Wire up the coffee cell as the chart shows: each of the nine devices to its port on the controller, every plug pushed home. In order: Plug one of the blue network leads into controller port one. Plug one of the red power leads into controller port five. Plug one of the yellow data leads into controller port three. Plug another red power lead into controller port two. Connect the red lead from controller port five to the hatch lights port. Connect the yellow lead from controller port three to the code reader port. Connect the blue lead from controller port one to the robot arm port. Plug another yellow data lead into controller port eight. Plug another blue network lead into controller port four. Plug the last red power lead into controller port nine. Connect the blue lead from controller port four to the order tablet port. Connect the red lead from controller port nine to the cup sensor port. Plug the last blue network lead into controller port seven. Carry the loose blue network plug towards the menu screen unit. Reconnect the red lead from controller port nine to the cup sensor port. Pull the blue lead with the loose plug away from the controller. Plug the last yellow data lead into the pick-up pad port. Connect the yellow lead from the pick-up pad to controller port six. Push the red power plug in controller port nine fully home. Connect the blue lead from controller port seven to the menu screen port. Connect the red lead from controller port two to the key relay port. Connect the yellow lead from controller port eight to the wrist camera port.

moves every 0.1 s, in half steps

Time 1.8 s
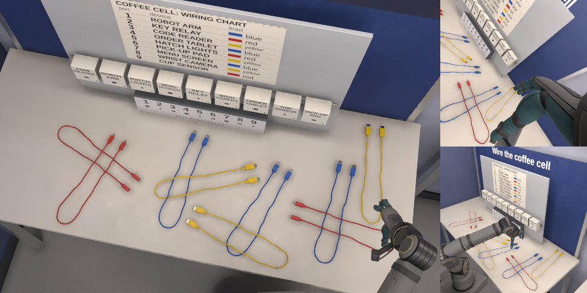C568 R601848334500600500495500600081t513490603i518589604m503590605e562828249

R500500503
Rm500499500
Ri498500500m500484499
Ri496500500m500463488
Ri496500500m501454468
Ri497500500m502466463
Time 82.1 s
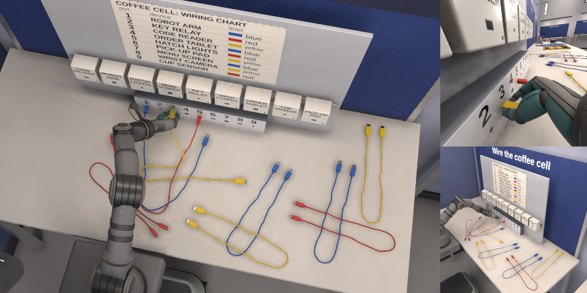C568 R458924448520564574597498476007t513526604i513553606m505538553e437848358

Rt501498500i500502500
Rt500494500i500505500m500499502
Rt499495500m500500504
Ri500502499m500498506
Rm500499506
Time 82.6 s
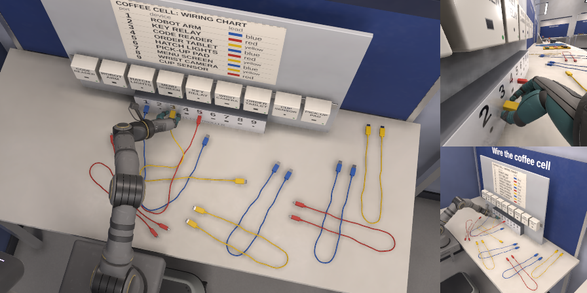C568 R458924448520565574597498476014t513521604i513558606m505537557e437849358

R500500497m500499503
R498500496502498501500m500500502
R497500490m500500502
R499500482500496503500
R500502474
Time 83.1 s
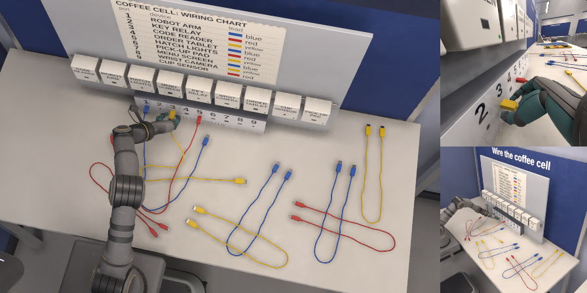C568 R457924446518564574598499478014t513521604i513558605m506536561e437847357

R500500474500498503500m500501501
R499502479
R500500487
hold
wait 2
R501498496t500503500i500497500
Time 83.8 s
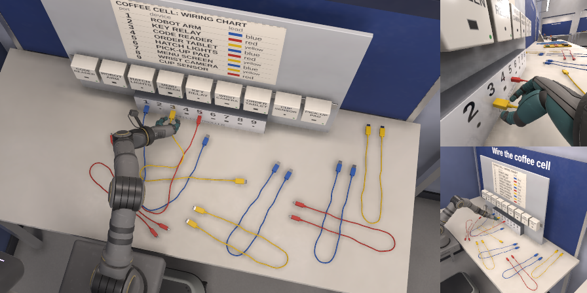C568 R457924443517564575598500478014t513521604i513558605m506536562e437845355

R500498493t500504500
R500498493i500497500
R501498496t500503500i500497500
Rt499503500i500497500
Rt499503500i500497500
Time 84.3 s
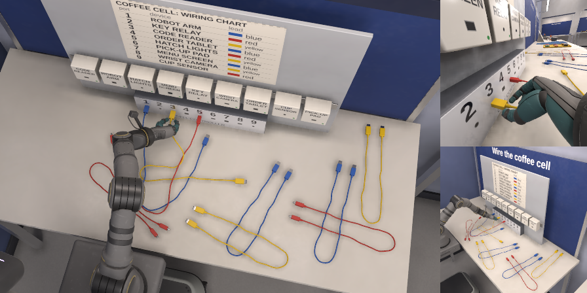C568 R457924442517564575598500478007t513525604i513554605m506536562e437844354

Rt499503500i500497500
Rt500503500i500496500
Rt500503500
Rt500504500i500496500
Rt500504500i500496500
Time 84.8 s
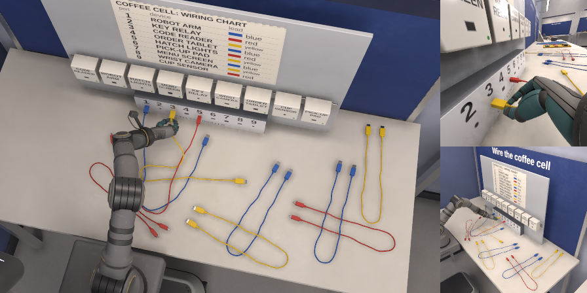C568 R457924442517564575598500478001t512529604i513549605m506536562e437844354

R498498503t500502500i500496500
R498498506t501499500i501495500
Rt501501500
R500498507t501506499i501494498
Rt502511496i502490495m500500498
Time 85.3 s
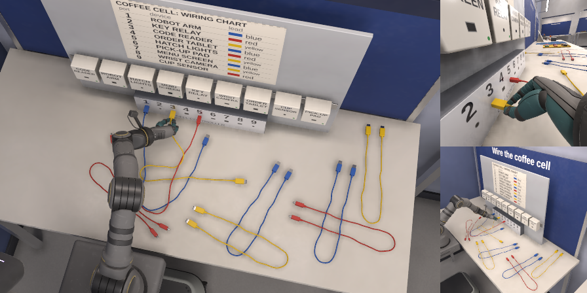C568 R457924442517565574598500478000t512530605i513547606m506536562e437844354

R498500509t502516494i503485493m500500497
Rt502515495
R501498508m500500497
Ri502484494
Rm500500497
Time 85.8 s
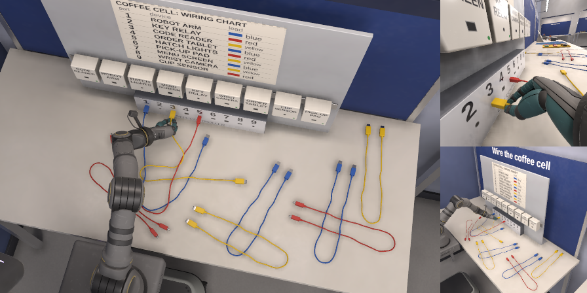C568 R457924442517565574597500478000t513533604i516547606m506537558e437844355

hold
hold
Rm500500498
hold
R499500514
R499500517m500501498
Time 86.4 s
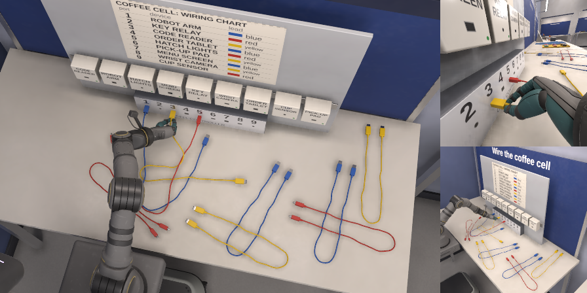C568 R457924442517565574597500477000t513533604i517546606m506537555e437844355

hold
R501500518
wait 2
R499500514
R499500512t501509496i499489495m500500501
R500498507t500498499i497500498m500499505
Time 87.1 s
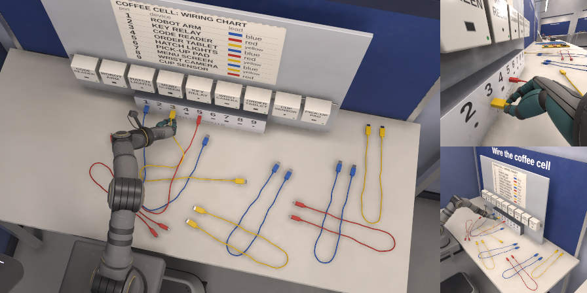C568 R457924442518565574597500477000t513532604i516546606m506538553e437844355

R500498503t500489500i497510499m500499507
R499498494t500488500i498512500m500501506
R501498488t500488500i498513500m500501503
R501500488500498500500t500495500i499507500m500500502
R500500493i500502500
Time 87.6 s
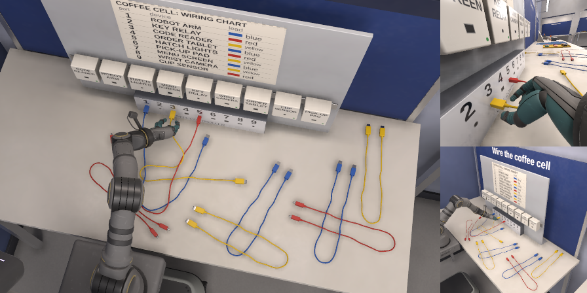C568 R457924441517564575598500479017t512519604i512560605m506537561e437843354

Ri500499500
Rm500500501
hold
hold
R497482478500502500500
R495464451500508500500
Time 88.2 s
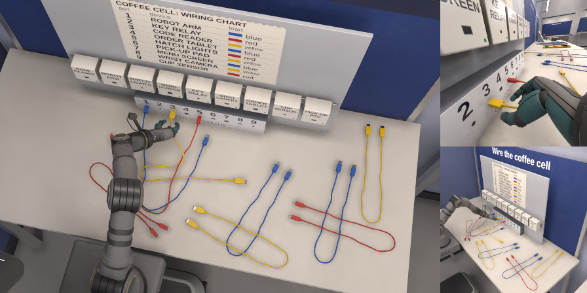C568 R456922439517564575598500478016t513519604i513560605m506537562e437842353

R495456421500524500500
R500462404500544500500
R507476402500558500500
R512488409500566500500
R515496415500570500500
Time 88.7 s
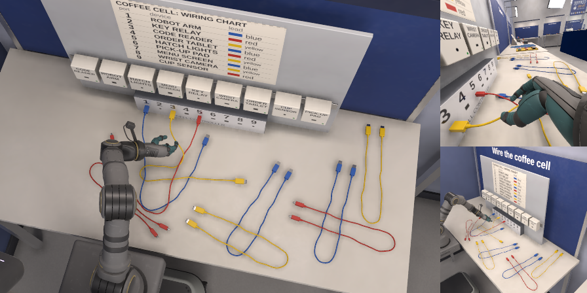C568 R458916419541564565585500447016t513519604i513559605m506537562e434835347

R518500418497572500500
R518500418497572500500
R519500419497572500500
R518500421500570500500
R519500423500568500500
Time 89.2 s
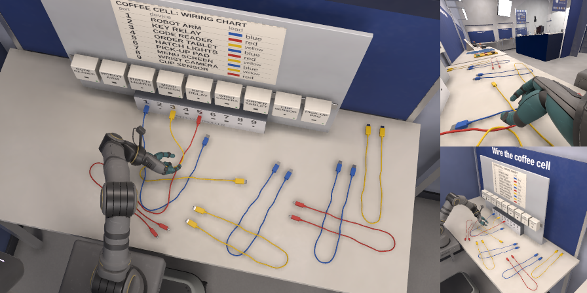C568 R463916401567564537548500412016t513519604i513559605m506537562e434838349

R516500437500556500500
R514500453498544499500
R509500472498526499500
hold
hold
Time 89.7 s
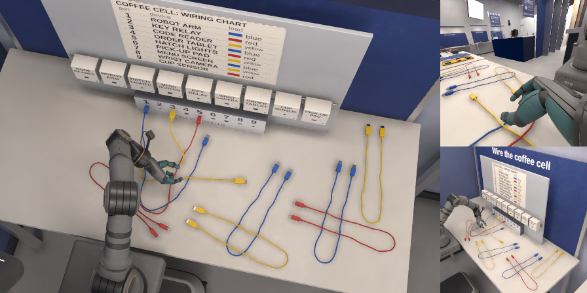C568 R465916393575564519525500403016t513519604i513559605m506537562e435839350

hold
hold
B500504500
B500514500
B500529500
B500542501
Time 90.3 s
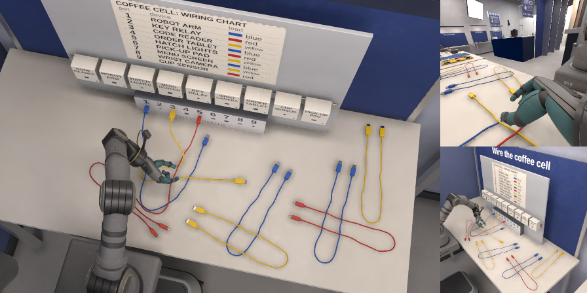C568 R460916394574564519525500403016t513519604i513559605m506537562e430839352

B499552501
B499558500
B499559500
B500554501
B500546501
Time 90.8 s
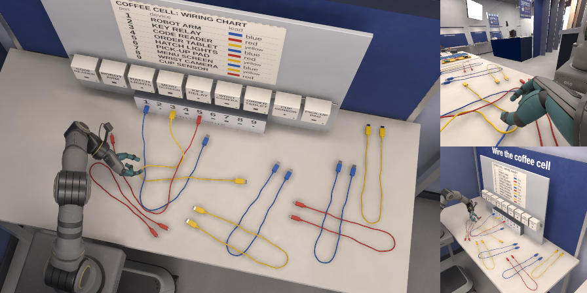C568 R430916400575564519525500403016t513519604i513559605m506537562e401839358

B500534500
B500519500
hold
hold
hold
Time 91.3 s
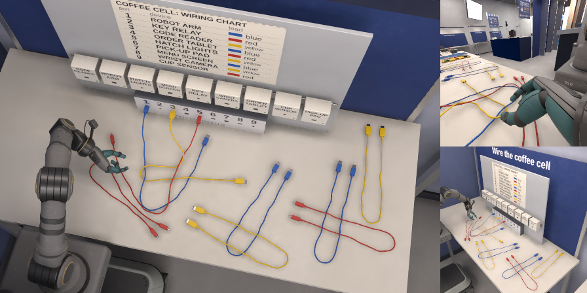C568 R421916402574564519525500403016t513519604i513559605m506537562e392839360

hold
R505500484500516500500
R512502464500532500500
R518502443500550500500
R522502431500560500500
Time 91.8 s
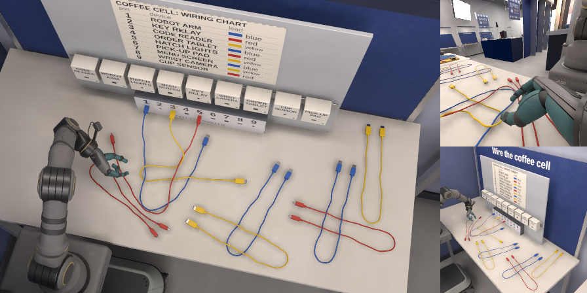C568 R422917397577564508511500401016t513519604i513559605m506537562e393840360

R524502423500566500500
R525504421500570500500
R527504420500570500500
R528504421499570502500
R529504419499570502500
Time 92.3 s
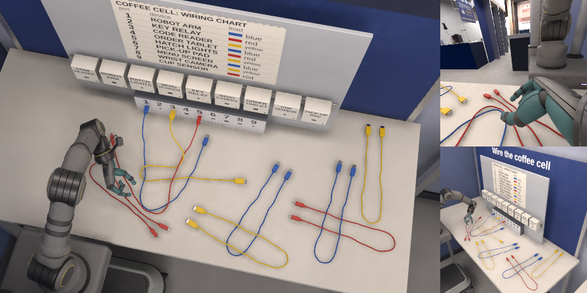C568 R428917379571564470462500408016t513519604i513559605m506537562e400840358

R528506421502570501500
R530520425500564500500
R531532430500554500500
R525540448500536500500
R516538469
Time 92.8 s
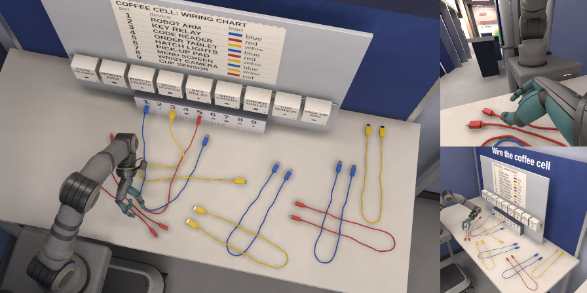C568 R433922363552564443426500433016t513519604i513559605m506537562e408841355

R508526486
R504514495
hold
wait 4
R499500502
hold
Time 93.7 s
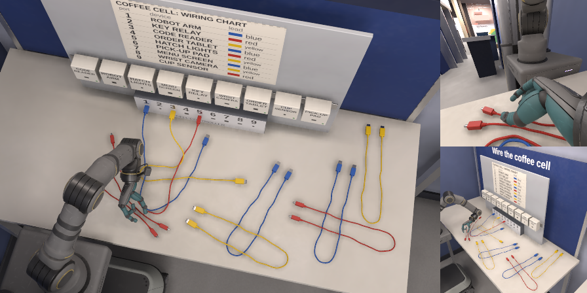C568 R434926361550564442425500434016t513519604i513559605m506537562e410843355

hold
hold
R514502485499502502500
R527506468
R541514453499504502500
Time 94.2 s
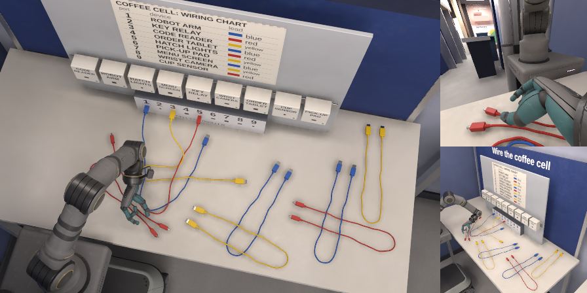C568 R437926358550564441424499435016t513519604i513559605m506537562e410843355

R543522450500504500500
R537530458
R528534471500502500500
R515532484
R508524493
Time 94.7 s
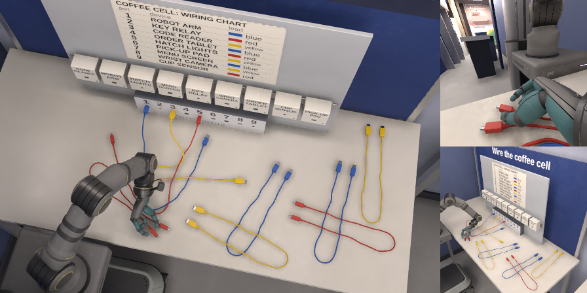C568 R443933351548564440423499437016t513519604i513559605m506537562e415845354

R502514497
hold
R500502500
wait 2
Rt500504500i500496500
hold
